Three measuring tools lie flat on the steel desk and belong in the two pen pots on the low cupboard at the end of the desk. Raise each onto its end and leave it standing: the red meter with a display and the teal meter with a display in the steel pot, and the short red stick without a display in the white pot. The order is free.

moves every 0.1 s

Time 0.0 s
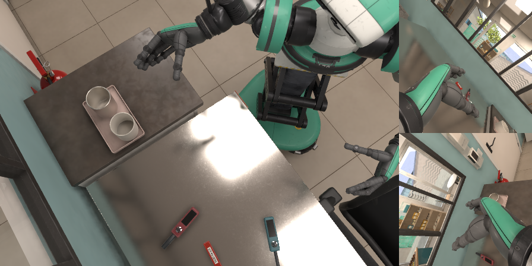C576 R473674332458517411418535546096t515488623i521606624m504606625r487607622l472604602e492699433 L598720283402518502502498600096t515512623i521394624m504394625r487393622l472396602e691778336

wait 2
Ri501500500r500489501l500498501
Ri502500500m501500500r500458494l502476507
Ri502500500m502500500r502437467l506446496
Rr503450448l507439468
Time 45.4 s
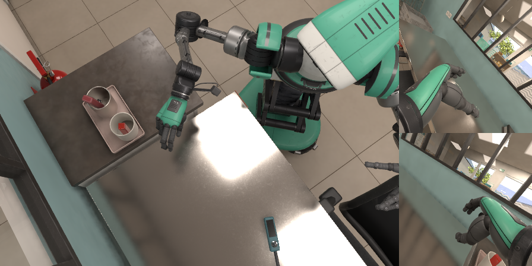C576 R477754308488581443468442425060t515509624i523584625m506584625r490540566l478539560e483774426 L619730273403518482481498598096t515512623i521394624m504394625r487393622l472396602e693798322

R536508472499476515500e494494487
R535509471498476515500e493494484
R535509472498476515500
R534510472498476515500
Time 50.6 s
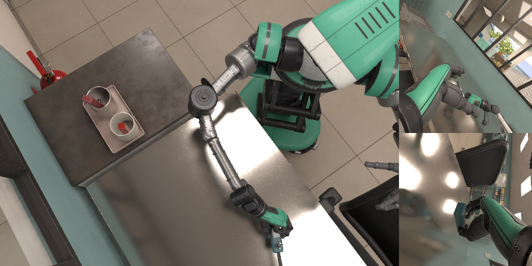C576 R561793238512567427599500517030t515525624i524570625m506569625r490542556l478541551e498755342 L619730273403518482481498598096t515512623i521394624m504394625r487393622l472396602e693798323

Rr499501499l500501499
R500497501
R500487501500500499500
R496474502500501499500
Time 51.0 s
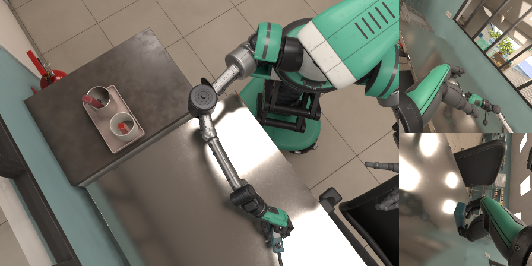C576 R561790238513567427599499517030t515525624i524570625m506569625r490542556l478542551e498755343 L619730272403518482481498598096t515512623i521394624m504394625r487393622l472396602e693798323

R486463506501504497500
R475458512502507495500e485483519
R462459517502511491500e477485530
R454461520503515488500e474490536
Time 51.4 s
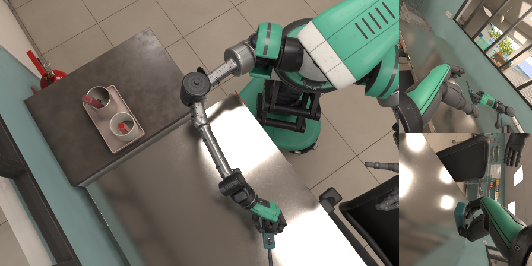C576 R549774243510567427599490504030t515525624i524570625m506569625r490542556l478542551e492749350 L619730273403518482481498598096t515512623i521394624m504394625r487393622l472396602e693798322

R450464521503519485500e473494542
R451465522503522484500
R451468523503522483500
R452469523503522483500
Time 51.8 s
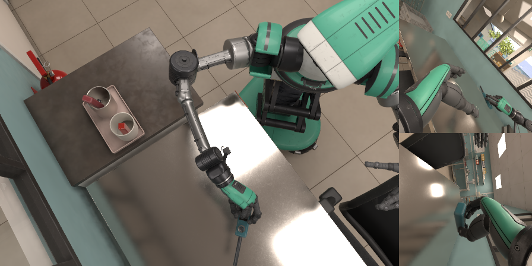C576 R528760253503569428590467472030t515525624i524570625m506569625r490542556l478542551e482747368 L619730273403518482481498598096t515512623i521394624m504394625r487393622l472396602e693798323

R452471523503522482500
R453472524502522482500
R454474526502522483500e492504539
R455474526501523483500
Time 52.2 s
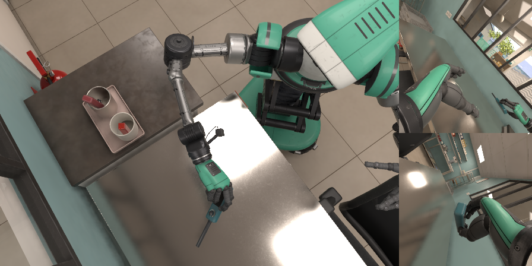C576 R508748263497571430566449445030t515525624i524570625m506569625r490542556l478542551e477749385 L619730273403518482481498598096t515512623i521394624m504394625r487393622l472396602e693798322

R457476527501523483500
R458478527501522483500
R458479527500522482500
R459480528500522482500
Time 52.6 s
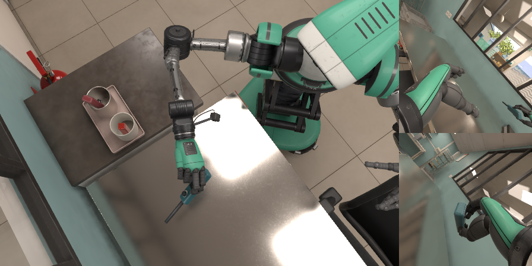C576 R490740274492572432529436429030t515525624i524570625m506569625r490542556l478542551e476755398 L619730273403518482481498598096t515512623i521394624m504394625r487393622l472396602e693798322

R460481530500523483500
R462482530499523483500
R463484530499523483500
R464486531499522483500
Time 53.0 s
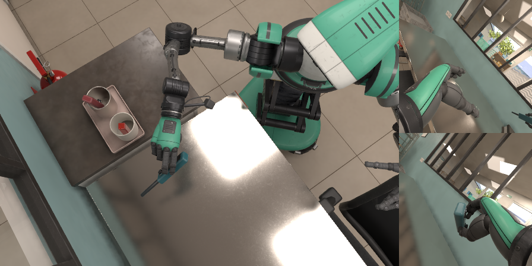C576 R474733287488574434488432427030t515525624i524570625m506569625r490542556l478542551e476761405 L619730273403518482481498598096t515512623i521394624m504394625r487393622l472396602e693798322

R465487532499523483500
R466488533499523483500
R468489533498523483500e501503510
R468490534498523483500e501501509
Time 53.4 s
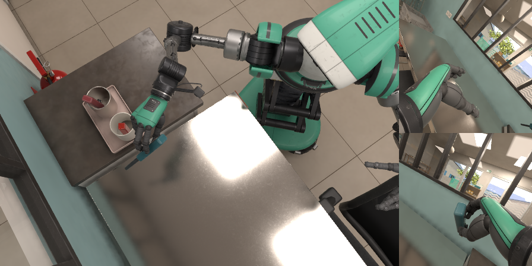C576 R459728301484575435449438440030t515525624i524570625m506569625r490542556l478542551e477764410 L619730272403518482481498598096t515512623i521394624m504394625r487393622l472396602e693798323

R470491534498523483500
R470494534498523483500
R471494534498522483500
R471494534498522484500
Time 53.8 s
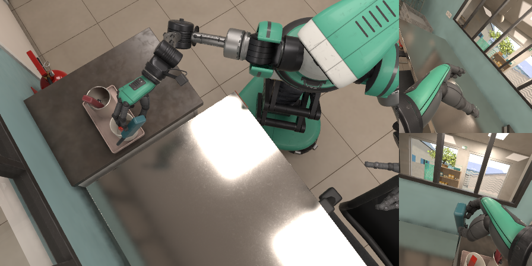C576 R446725316482576438420452465030t515525624i524570625m506569625r490542556l478542551e477764412 L619730273403518482481498598096t515512623i521394624m504394625r487393622l472396602e693798323

R472494534497523484500
R474495534497523483500
R474496535497523483500
R474497535497523484500i498488497m501493498r500501500
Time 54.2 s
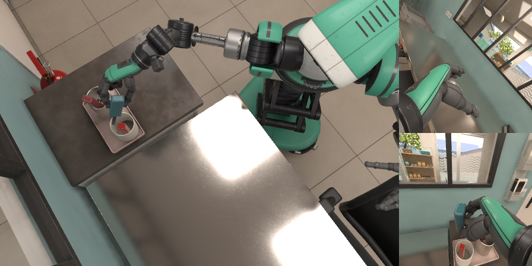C576 R435723331479577440404472498030t515525624i524570625m506569625r490542556l478542551e477763411 L619730273403518482481498598096t515512623i521394624m504394625r487393622l472396602e693798323

R473498536497523484500
R471498539497523484500
R467499545497521485500
R464500547497518488500
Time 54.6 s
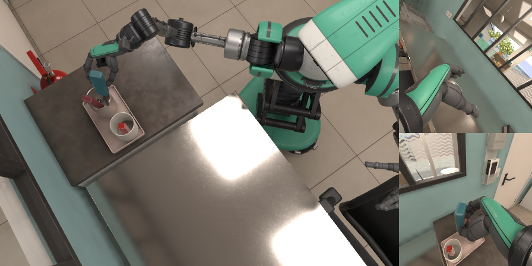C576 R422723349477578442405494530030t515525624i523570625m506569625r490543556l478542551e477760409 L619730273403518482481498598096t515512623i521394624m504394625r487393622l472396602e693798323

R463505542499512492500
R466509532500506495500
R474513512
R483514494
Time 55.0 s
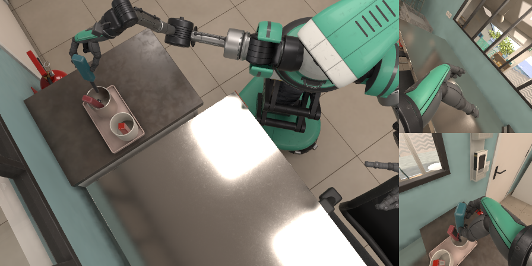C576 R409727360477579443408501538030t515525624i523570625m506569625r490543556l478542551e477760410 L619730273403518482481498598096t515512623i521394624m504394625r487393622l472396602e694798323

R492510489
hold
hold
Rt504518495
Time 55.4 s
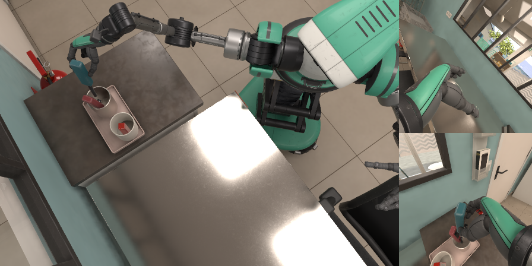C576 R408729358477579443407500538030t515525624i523570625m506569625r490543556l478542551e477761410 L619730273403518482481498598096t515512623i521394624m504394625r487393622l472396602e694798323

hold
hold
R503503504
R505508509
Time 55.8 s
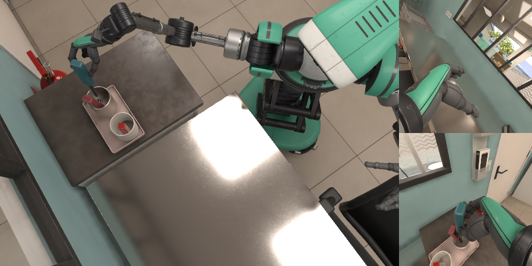C576 R408730358477579443407500538030t516525624i523570625m506568625r490543556l478542551e477761411 L619730272403518482481498598096t515512623i521394624m504394625r487393622l472396602e694798323

R505516510501501500500
R504523508
R502530503501500499500
R500533500502500499500
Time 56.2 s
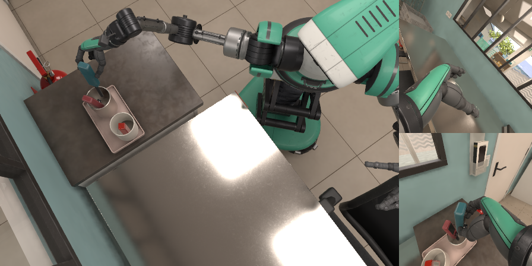C576 R410741361476580445408500539030t516525624i523570625m506568625r490543556l478542551e479768418 L619730273403518482481498598096t515512623i521394624m504394625r487393622l472396602e694798323

R499534498
R499533497
R499530497500500499500
R500525498
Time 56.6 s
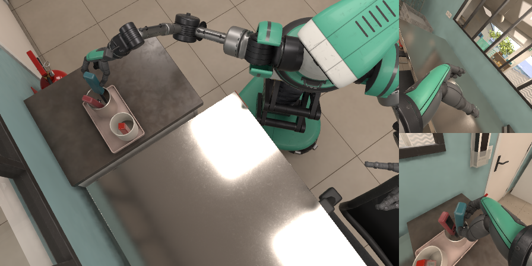C576 R409754360477581446408500539030t516525624i523570625m506568625r490543556l478542551e482774424 L619730273403518482481498598096t515512623i521394624m504394625r487393622l472396602e694798323

R500519498
R500514499t501518495
R500507499
hold
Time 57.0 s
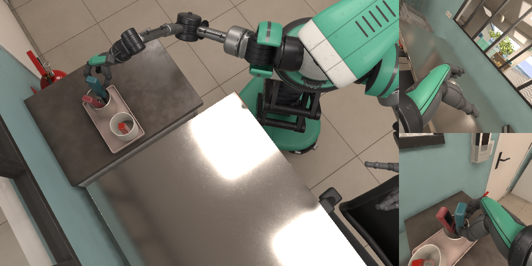C576 R409759359477581446408500539030t515525624i523570625m506569625r490543556l478542551e484776427 L619730273403518482481498598096t515512623i521394624m504394625r487393622l472396602e694798323

hold
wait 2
R500500502
R500501503499500501500
R501502504498500502500
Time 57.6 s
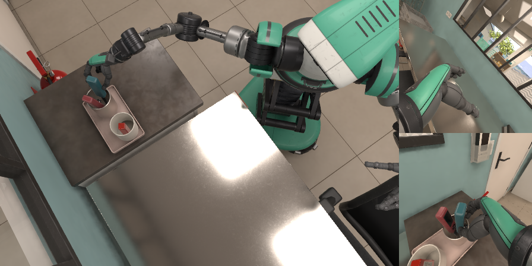C576 R409760360477581446408500539029t515525624i523570625m506569625r490543556l478542551e484777427 L619730273403518482481498598096t515512623i521394624m504394625r487393622l472396602e693798323

R502502504497500502500
R501502504497500502500
R501502503t502514497i499491498m500494498
R501502502t501505499i500497499m500498499
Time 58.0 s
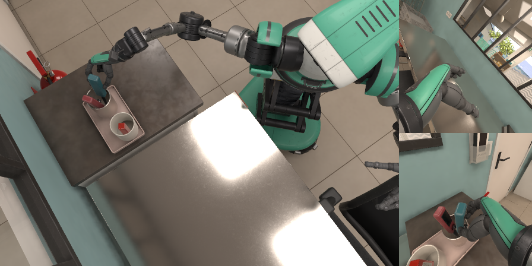C576 R409761361474578443408498539030t515525624i523570625m506569625r490543556l478542551e486779430 L619730273403518482481498598096t515512623i521394624m504394625r487393622l472396602e693798323

R500502501t500499500i500501500m500501500
R500501500t500499500i500501500m500502500
Rt500498500i499502500m500502500
Rt500498500i500502500m500503500
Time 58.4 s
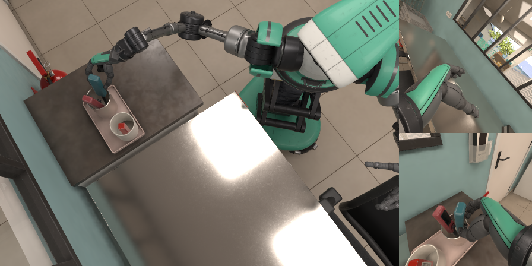C576 R410761361475578443408499539034t515523624i523573625m506571625r490543556l478542551e486779430 L619730273403518482481498598096t515512623i521394624m504394625r487393622l472396602e694798323

R500500501t500494500i500505500m500507500r500499501l500499501
R503496506t500489500i500510500m500511500r500499502l501497503
R505491513t500490500m500510500r500498506l500499504
R508484521i500505500r500499504l501498504
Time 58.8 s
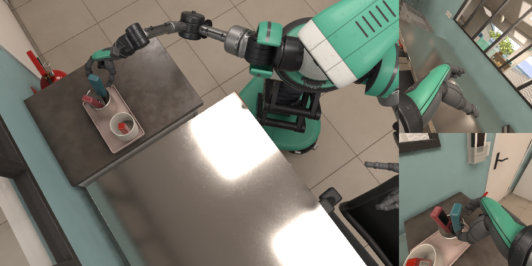C576 R411759365475578443408498539055t515513624i523582626m507582625r490541560l478540554e487780431 L619730273403518482481498598096t515512623i521394624m504394625r487393622l472396602e693798323

R510478526t500499500i501500500m500501500l501499505
R511470528t500495500i500504500m500505500r500498503l501499504
R511464528t500490500i500510500m500510500r500498503l500500503
R510463523500500500500t500487500i500513500m500513500r500499503
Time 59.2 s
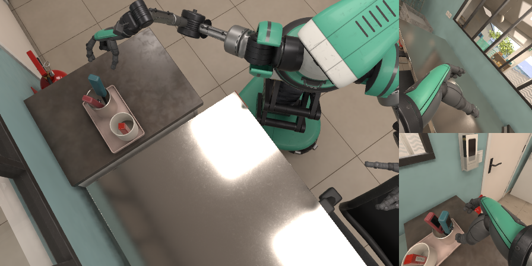C576 R416746376474578443408499539070t515505624i524589626m507590625r490539564l478539559e487778431 L619730273403518482481498598096t515512623i521394624m504394625r487393622l472396602e694798323

R507466517l500500501
R504473511t500495500r500501502
R503480507
R502489504
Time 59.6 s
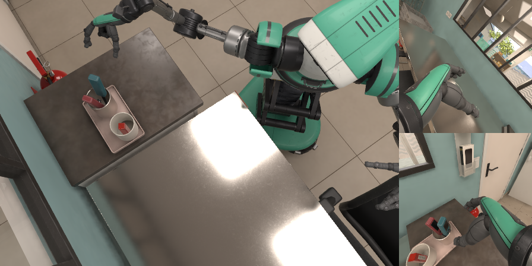C576 R417735381475578443408499539083t515498624i524596626m507596625r490540566l478539559e484773428 L619730273403518482481498598096t515512623i521394624m504394625r487393622l472396602e694798323

hold
hold
hold
hold
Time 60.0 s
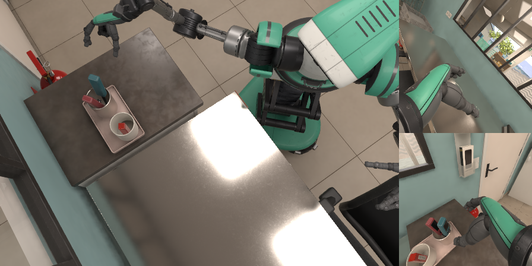C576 R417735381474578443408499539083t515498624i524596626m507596625r490540566l478539559e483772427 L619730273403518482481498598096t515512623i521394624m504394625r487393622l472396602e693798323

hold
hold
hold
hold
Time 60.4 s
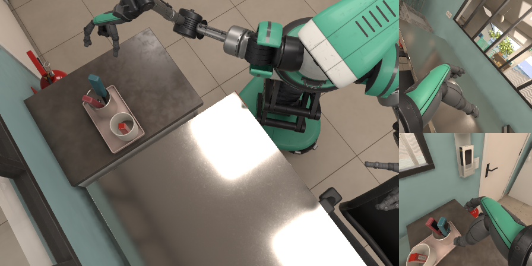C576 R417735381474578443408499539083t515498624i524596626m507596625r490540566l478539559e483772427 L619730273403518482481498598096t515512623i521394624m504394625r487393622l472396602e693798323

done
